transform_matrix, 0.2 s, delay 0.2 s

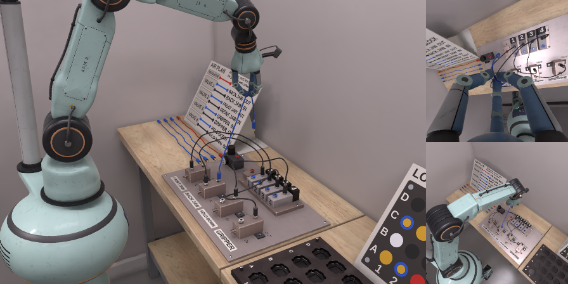R 521 -101 333, 26 16 -95, -81 -50 -30, 6, tips 0 -15 148, 6 4 146, -9 5 147. Camera -279 -1015 755, 53 73 -44, 81 -59 -2
matrix: 0.522 -0.813 0.258 0.521 -0.853 -0.497 0.159 -0.101 -0.001 -0.303 -0.953 0.333; gripper: 0.006; thumb: 0.000 -0.015 0.148; index: 0.006 0.004 0.146; middle: -0.009 0.005 0.147

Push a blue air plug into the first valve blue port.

matrix: 0.500 -0.760 0.414 0.534 -0.866 -0.438 0.242 -0.068 -0.003 -0.480 -0.877 0.360; gripper: 0.002; thumb: 0.000 -0.014 0.147; middle: -0.006 0.003 0.146
